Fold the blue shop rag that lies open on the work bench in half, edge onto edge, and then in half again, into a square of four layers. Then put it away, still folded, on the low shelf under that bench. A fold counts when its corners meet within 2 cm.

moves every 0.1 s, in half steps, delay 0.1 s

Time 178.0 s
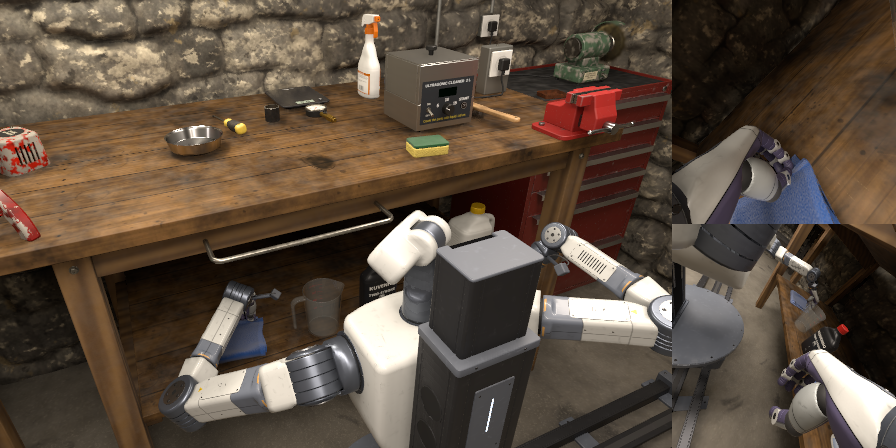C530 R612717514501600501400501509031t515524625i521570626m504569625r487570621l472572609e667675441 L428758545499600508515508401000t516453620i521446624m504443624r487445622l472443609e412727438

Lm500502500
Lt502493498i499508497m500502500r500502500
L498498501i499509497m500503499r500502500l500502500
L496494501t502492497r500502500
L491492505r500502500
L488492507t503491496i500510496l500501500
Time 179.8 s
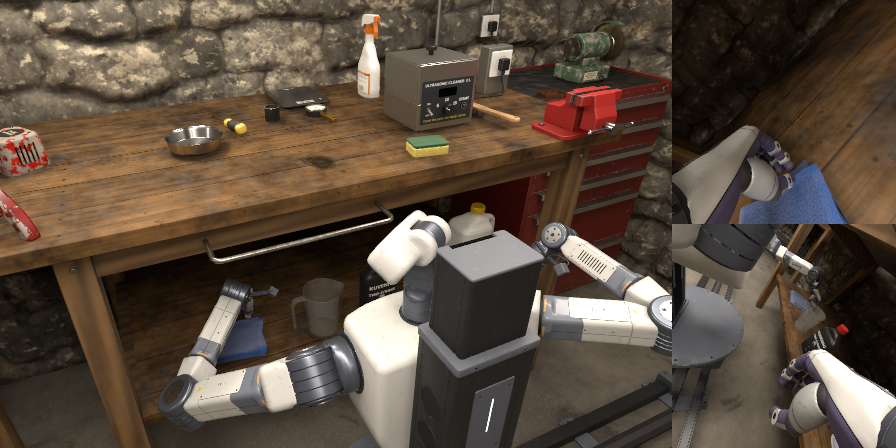C530 R612717514501600501400501508031t515524625i521570626m504569625r487570621l472572609e667675441 L426755547498599513515513402008t515464624i521442626m504439626r487441622l472441610e411726437

L505506497t500503500
L502508499502500499500
L500510500
L498512501
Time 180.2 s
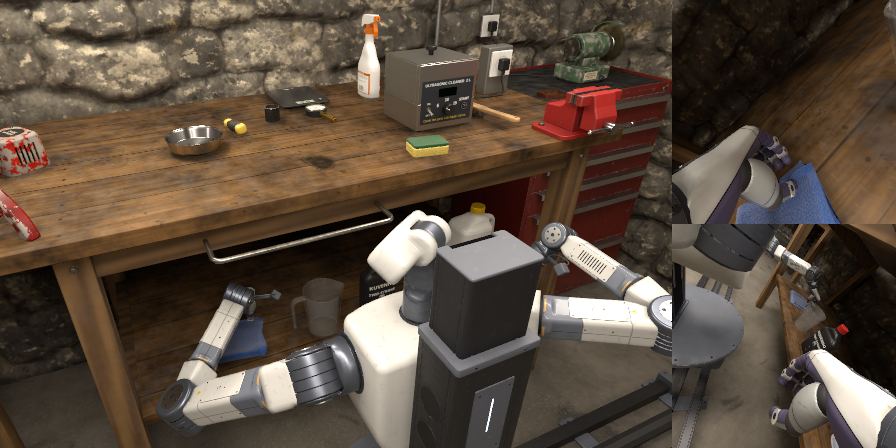C530 R612717514501600501400501509031t515524625i521570626m504569625r487570621l472572609e667675441 L428755546498599516515517402021t515472624i521435625m504435625r487434621l472433610e411727435

L500514500
L502514499
L500510500t500499500r500505500l500505500
L499506498t500494499i500502500m500501500r500506500
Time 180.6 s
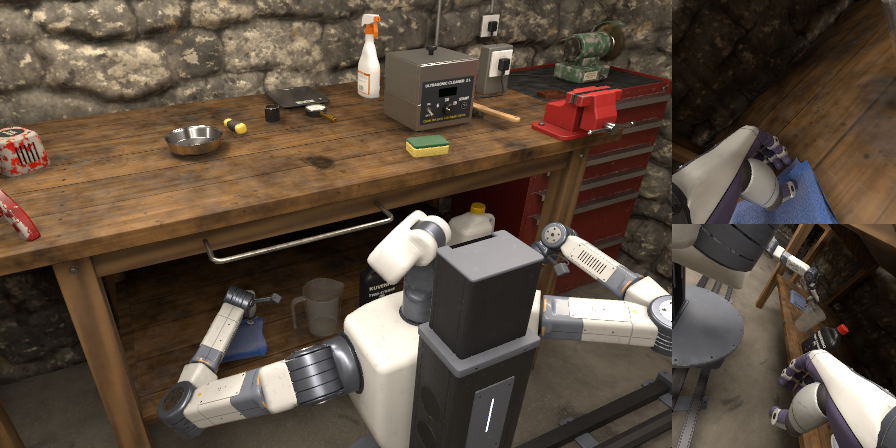C530 R612717514501600501400501508031t515524625i521570626m504569625r487570621l472572609e667675441 L427758546498599517515517403021t515471624i521435625m504435625r487434621l472433610e412728435

L501504496t500495500i500504500m500505500
L500502494i500504500r501502500
L501500496t501497499i500502499m500501499r500502500l500502500
L501500496t500497500i500505500m500505500r500505500l500506500
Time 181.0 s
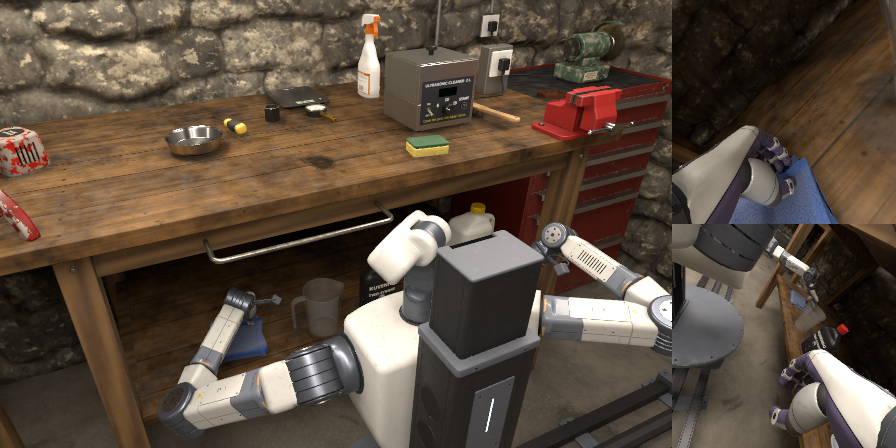C530 R612717514501600501400501508031t515524625i521570626m504569625r487570621l472572609e667675441 L428758545498599517515517403013t515467624i521438625m504439625r487440621l472437610e412729434

L501502496
Lr500505500l500506500
Lt500497501i500505500m500505500r500505500l501506500
Li500505500m500505500r500505500l501506500
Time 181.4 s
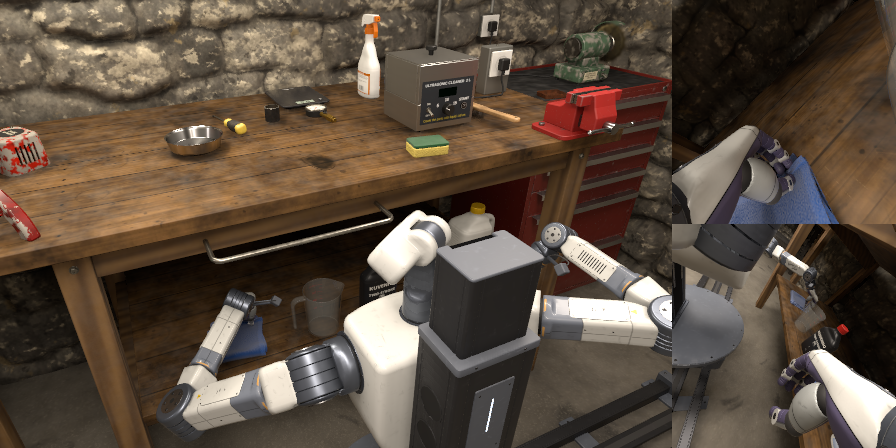C530 R612717514501600501400501509031t515524625i521570626m504569625r487570621l472572609e667675441 L428759545498599517515517403006t515464624i521443625m504443625r487444622l472443610e412728433

Lt500496500i500505500m500505500r500505500l500506499
Lt500494500i500506500m500505500r500505500
L500500500t500493500i500507499m500506500
Li500507498
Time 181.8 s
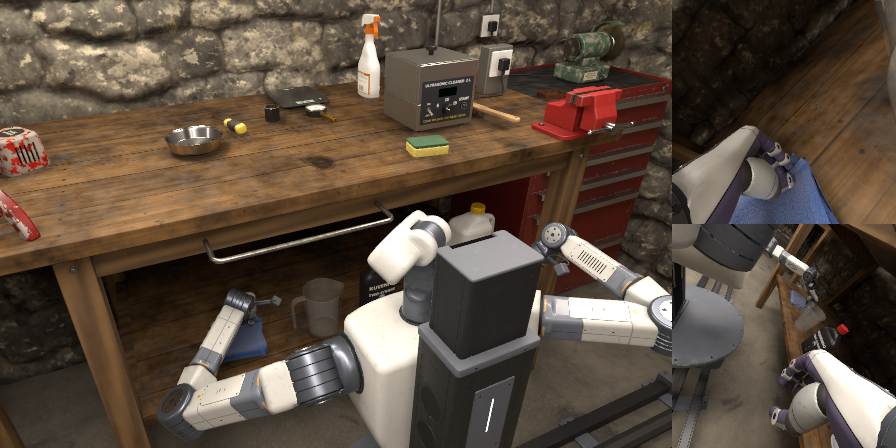C530 R612717514501600501400501508031t515524625i521570626m504569625r487570621l472572609e667675441 L428758545498599517515517403001t515463625i521446626m504448626r487451622l472451609e412728433

Lt501487496i499508497m501504498
Lt502478492i498512495m501506496
Lt502472489i498514494m501508495
hold
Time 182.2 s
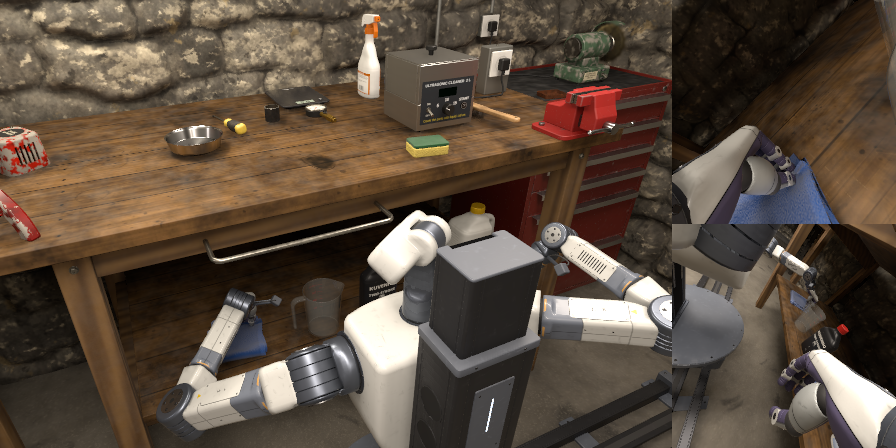C530 R612717514501600501400501509031t515524625i521570626m504569625r487570621l472572609e667675441 L428758545498599517515517403000t515463626i521449626m504451626r487453622l472451609e412728433

Lm501507497
L500500500
L500496500498500501500
L498492501
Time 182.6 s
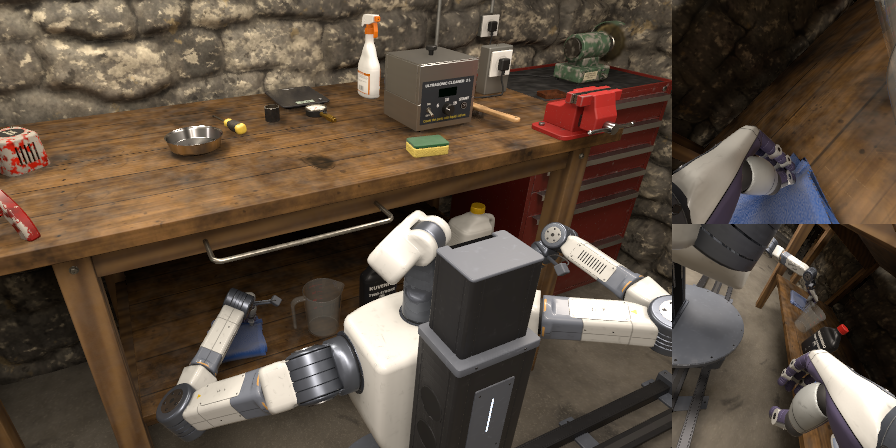C530 R612717514501600501400501508031t515524625i521570626m504569625r487570621l472572609e667675441 L428758544498599516515517402000t516462626i523448626m505451626r487452622l472451609e412728433

L497490503
L491490506
L486490510
L482492511
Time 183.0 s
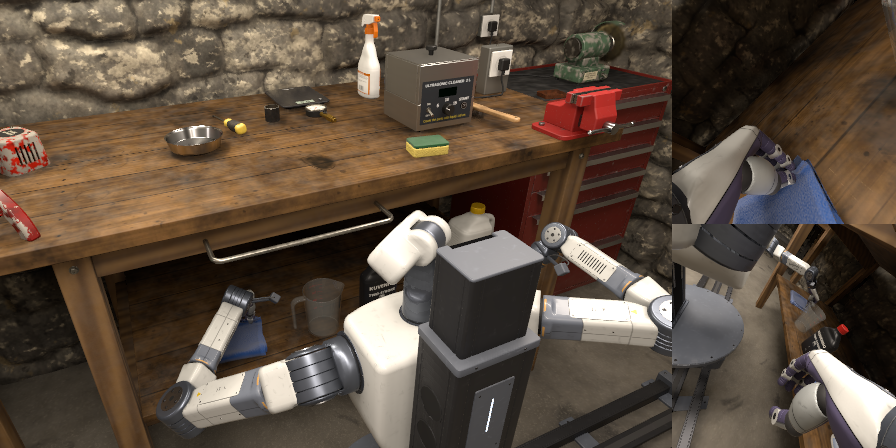C530 R612717514501600501400501508031t515524625i521570626m504569625r487570621l472572609e667675441 L426756545498599516515516402000t516462626i523448626m505451626r487452622l472451609e411728434

L483496513
L486500510
hold
hold
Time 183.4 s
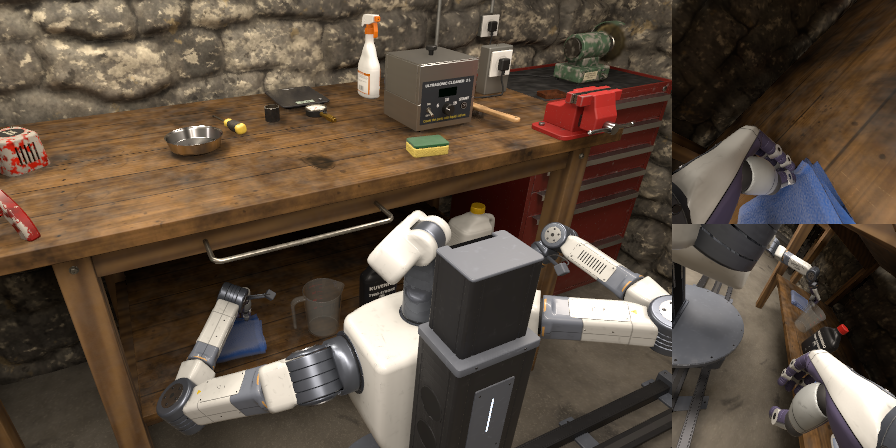C530 R612717514501600501400501508031t515524625i521570626m504569625r487570621l472572609e667675441 L423756547498599516515516402000t516462626i523448626m505451626r487453622l472451609e411727436

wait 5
L501502502
L499506504502498501500
L499508504t501482493i498508497m499500498r500496500l499495501
L499508502t500498497i499493500m499489500r500487501l499488501
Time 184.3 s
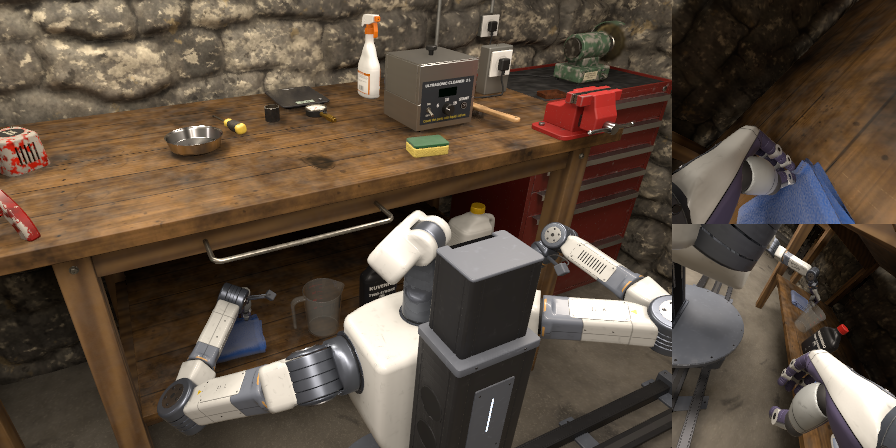C530 R612717514501600501400501508031t515524625i521570626m504569625r487570621l472572609e667675441 L423756548497599517515517403000t516462626i523448626m505451626r487452622l472451609e412727436

L499504504t499510499i499488500m499485500r500484501l500482501
L500502506t500513499i499488500m500488500r501490499l501487500
L498500509t500513500i499490499m500490500r501492499
L498500509t500506500i499496499m500495500l501496499
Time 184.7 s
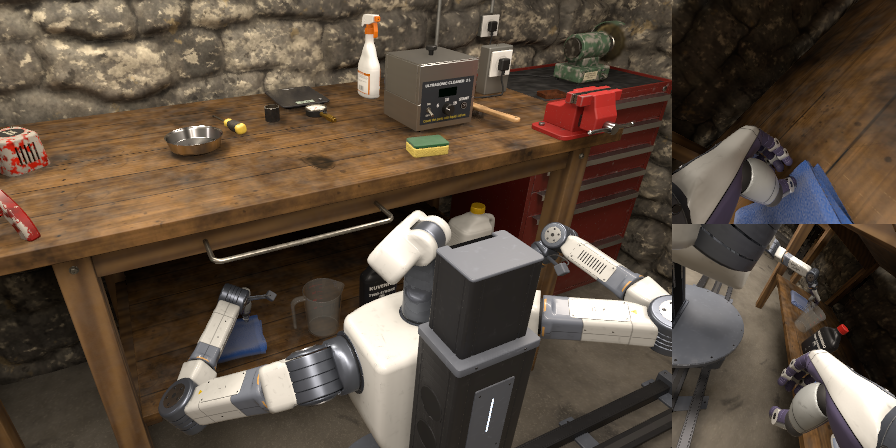C530 R612717514501600501400501509031t515524625i521570626m504569625r487570621l472572609e667675441 L423757549497599517515517403018t515470624i521436626m504437625r488438622l472434610e412728437

L498500509t500502500i500499499r500496500
L498500509
L498500509t500499500
L498502507
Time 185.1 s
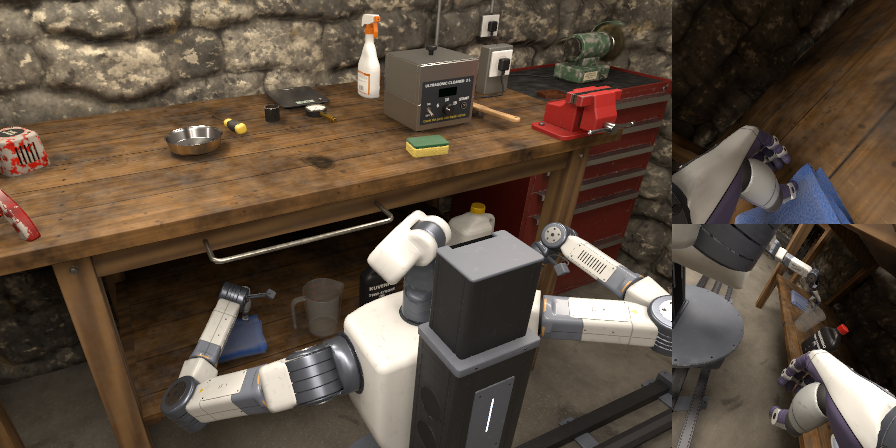C530 R612717514501600501400501508031t515524625i521570626m504569625r487570621l472572609e667675441 L423757551497599517515517403025t515474624i521434625m504433625r488433621l472431609e412728438

L499504504
hold
L500492500
L499478498
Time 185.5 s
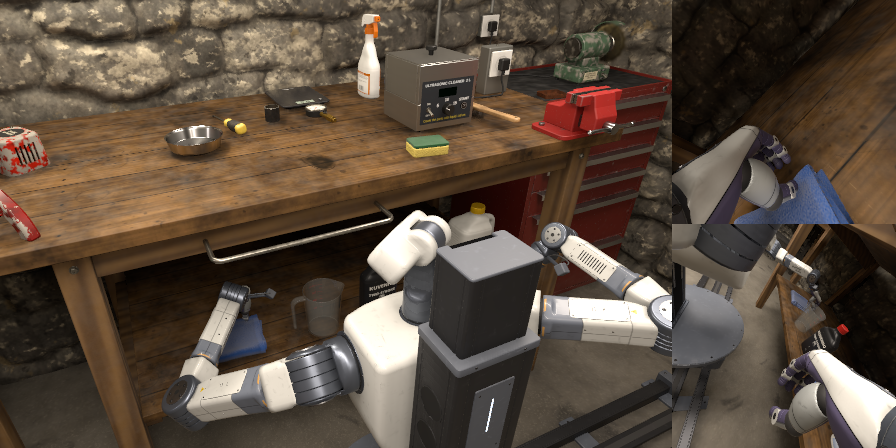C530 R612717514501600501400501508031t515524625i521570626m504569625r487570621l472572609e667675441 L423758552497599517515517403024t515473624i521434625m504433625r488433621l472431609e413728439

L501466498
L503460497498500499500
L509458502489500499500
L516464506481500497500
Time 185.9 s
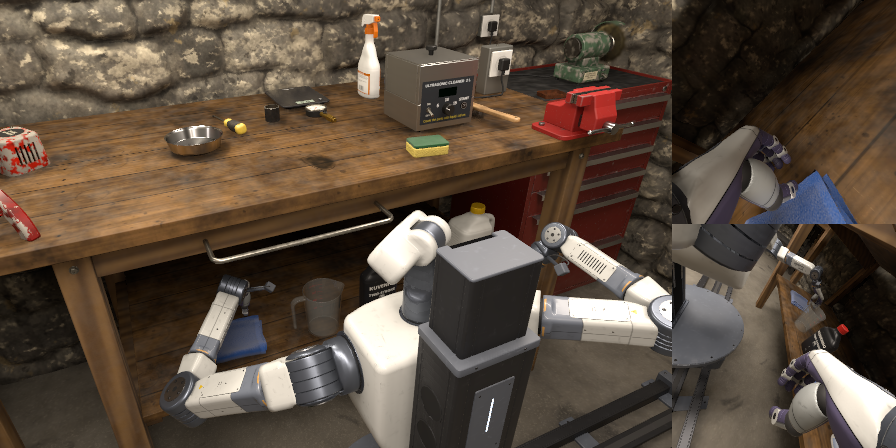C530 R612717514501600501400501508031t515524625i521570626m504569625r487570621l472572609e667675441 L423750551497599515516516402024t515473624i521434625m504433625r488433621l472431609e412726440

L514478507
L505492503494500500500
hold
hold
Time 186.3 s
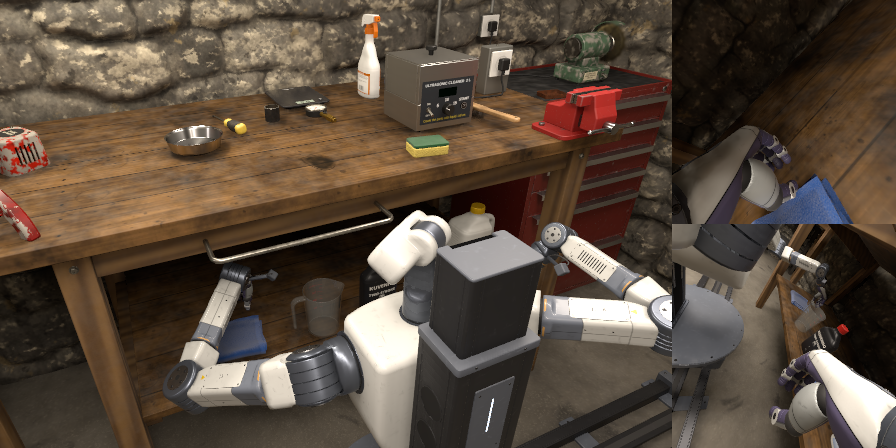C530 R612717514501600501400501508031t515524625i521570626m504569625r487570621l472572609e667675441 L425747552498600507516507401024t515473624i521434625m504433625r488433621l472431609e412723446

L499498498503502505500
L497496497509502512500
L497496495513504517500
L496496493513504519500
